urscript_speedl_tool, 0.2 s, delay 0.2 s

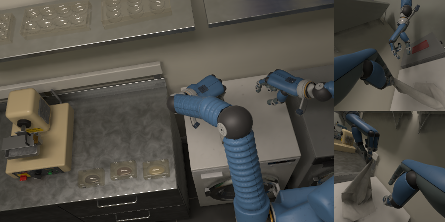R 267 1531 912, -35 93 15, -60 -34 72, 33, tips 27 34 198, 27 115 200, 11 70 119, -18 65 107. L 35 1480 890, 19 93 33, -79 34 -51, 0, tips 26 -62 199, 31 -85 201, 11 -72 101, -19 -69 90. Camera 1847, -13 86 49, 99 14 0

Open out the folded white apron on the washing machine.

speedl(in_tool([-0.008, -0.013, 0.000, 0.03, 0.03, 0.04]), a=5) # right
rq_move(200) # right
set_thumb([0.000, 0.000, 0.000]) # right
set_index([0.000, 0.000, 0.000]) # right
set_middle([0.000, 0.000, 0.000]) # right
set_ring([0.000, 0.000, 0.000]) # right
speedl(in_tool([-0.003, -0.009, -0.022, 0.02, 0.07, -0.05]), a=5) # left
rq_move(255) # left
set_thumb([0.000, 0.000, 0.000]) # left
set_index([0.000, 0.000, 0.000]) # left
set_middle([0.000, 0.000, 0.000]) # left
set_ring([0.000, 0.000, 0.000]) # left
